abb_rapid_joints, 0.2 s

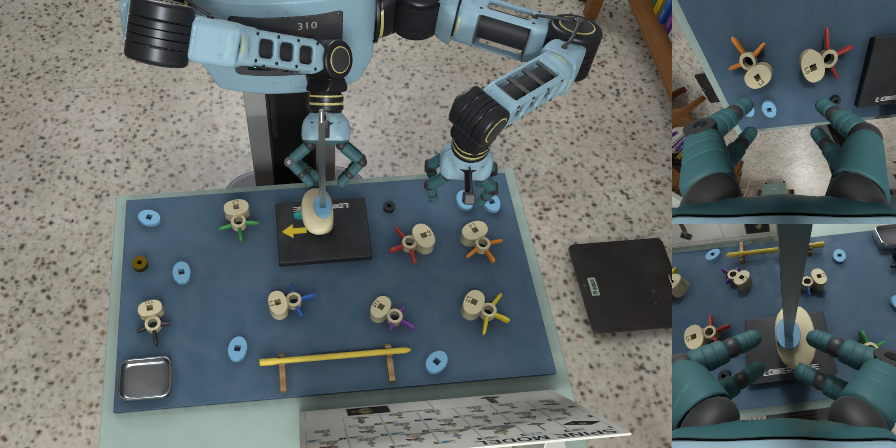R joints 130 -6 -105 124 -99 83 45, 351 53 123, 70 -6 -71, -10 -99 -2, 40, tips 19 -28 112, 19 28 112, -19 18 108, -19 -28 112. L joints 86 69 -69 119 -79 109 -46, 380 279 136, -9 1 -100, -14 -99 0, 64, tips 19 40 131, 19 -40 131, -19 -40 131, -19 40 131. Torso joints 615. Base. Camera 1106 0 1219, -53 5 -85, 8 100 1
T_ROB_R: MoveAbsJ [130.2,-5.8,-104.6,123.5,-99.4,83.2,45.4], vmax, fine, tool0;
T_ROB_R: g_MoveTo 39.6;
T_ROB_R: Set_thumb [18.6,-27.9,112.1];
T_ROB_R: Set_index [18.6,27.9,112.2];
T_ROB_R: Set_middle [-18.6,17.7,108.1];
T_ROB_R: Set_ring [-18.6,-27.7,112.3];
T_ROB_L: MoveAbsJ [85.7,69.2,-69.3,119.5,-79.3,109.3,-46.1], vmax, fine, tool0;
T_ROB_L: g_MoveTo 63.8;
T_ROB_L: Set_thumb [18.6,40.2,131.4];
T_ROB_L: Set_index [18.6,-39.8,131.4];
T_ROB_L: Set_middle [-18.6,-39.8,131.4];
T_ROB_L: Set_ring [-18.6,39.8,131.4];
Set_torso [614.7];
Set_base [0.0,0.0,0.0];

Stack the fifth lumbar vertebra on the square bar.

T_ROB_R: MoveAbsJ [129.1,3.1,-100.4,128.9,-93.0,82.7,41.5], vmax, fine, tool0;
T_ROB_R: g_MoveTo 39.7;
T_ROB_R: Set_thumb [18.6,-28.3,112.1];
T_ROB_R: Set_index [18.6,28.1,112.3];
T_ROB_R: Set_middle [-18.6,27.5,112.2];
T_ROB_R: Set_ring [-18.6,-27.8,112.2];
T_ROB_L: MoveAbsJ [86.0,61.9,-73.4,117.3,-82.2,108.9,-62.6], vmax, fine, tool0;
T_ROB_L: g_MoveTo 53.2;
T_ROB_L: Set_thumb [18.6,32.1,130.4];
T_ROB_L: Set_index [18.6,-28.8,130.0];
T_ROB_L: Set_middle [-18.6,-28.8,129.9];
T_ROB_L: Set_ring [-18.6,28.8,129.9];
Set_base [0.0,-0.1,0.0];
